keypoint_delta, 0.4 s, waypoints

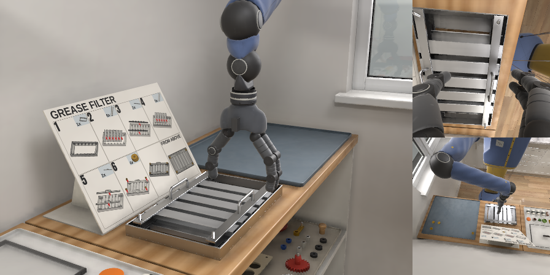R 82 396 1040, 0 100 0, 89 0 -46, 130, tips 0 -77 177, 15 75 179, -15 75 178. Base. Camera 488, 0 28 96, 100 1 0

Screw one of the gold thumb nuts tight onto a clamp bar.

R504504561522499481478499519t500511499i500482499m500480499 B500500500
